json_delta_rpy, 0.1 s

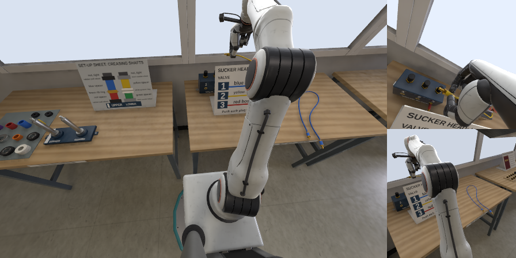R 761 -147 1133, -3 -2 -100, 98 -21 -2, 0, tips 25 52 154, 27 79 157, 9 65 89, -15 62 79, -31 59 72. Base. Camera 13 149 1518, 56 -5 -83, -10 -100 0

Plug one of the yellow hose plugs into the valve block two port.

{"arm": {"position": {"x": -0.7, "y": 20.6, "z": -1.9}, "rotation": {"roll": -0.3, "pitch": 0.0, "yaw": -0.7}}}
